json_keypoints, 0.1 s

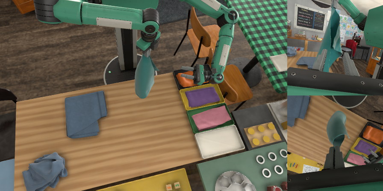R 505 -5 519, 0 0 -100, -57 82 0, 2. L 544 209 333, -31 -93 21, -95 32 0, 40. Base. Camera 1044 -190 1293, -39 13 -91, 25 97 3
{"right": {"points": [505.3, -4.6, 638.8, 511.3, -14.1, 518.8, 498.9, 3.9, 518.7]}, "left": {"points": [581.4, 320.4, 308.3, 515.8, 218.5, 333.3, 572.9, 199.5, 333.2]}, "base": [0.0, 0.0, 0.000]}

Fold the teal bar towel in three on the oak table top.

{"right": {"points": [505.3, -4.6, 638.8, 511.5, -14.4, 518.8, 498.7, 4.1, 518.8]}, "left": {"points": [581.4, 320.3, 308.3, 515.7, 218.5, 333.3, 572.9, 199.4, 333.2]}}
